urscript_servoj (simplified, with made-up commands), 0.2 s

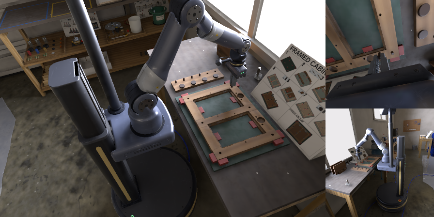R joints -6 42 83 1 54 7, 537 57 93, 1 1 -100, 1 100 1, 8. Torso joints 488. Base. Camera 5 -637 846, 14 66 -74, 94 -32 -10
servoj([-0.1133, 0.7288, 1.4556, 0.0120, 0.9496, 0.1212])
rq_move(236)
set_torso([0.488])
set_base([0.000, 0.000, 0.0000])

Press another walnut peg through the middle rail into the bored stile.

servoj([-0.0191, 0.7393, 1.4389, 0.0070, 0.9563, 0.0301])
rq_move(254)
